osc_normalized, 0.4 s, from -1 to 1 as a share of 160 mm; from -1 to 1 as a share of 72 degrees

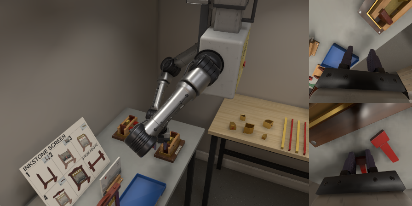R 346 29 13, 0 0 -100, 24 97 0, 27. L 233 217 146, 0 0 -100, -90 -44 0, 40. Base. Camera -161 1259 1114, 32 -78 -53, -93 -38 0

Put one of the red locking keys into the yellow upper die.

[-0.128, 0.007, 0.350, 0.001, 0.000, 0.007, 0.99, 0.115, -0.052, -0.048, 0.001, 0.000, -0.293, 0.02, 0.000, 0.000, 0.000]
